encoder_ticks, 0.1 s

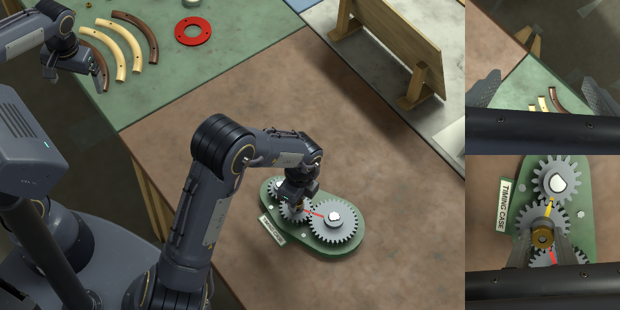R joints -24 40 -43 104 11 41 75, 454 -266 80, 0 1 -100, 100 -6 -1, 29. L joints -16 6 -22 105 -19 69 17, 383 301 250, 0 0 -100, -26 97 0, 108. Torso joints 538. Camera -258 -590 1569, 43 30 -85, 53 -85 -4
1774,2507,1559,3233,2168,2513,2904,29,1864,2111,1801,3248,1829,2830,2238,108,538

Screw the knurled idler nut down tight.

1732,2533,1497,3235,2234,2519,3086,26,1864,2111,1801,3248,1829,2830,2237,108,538
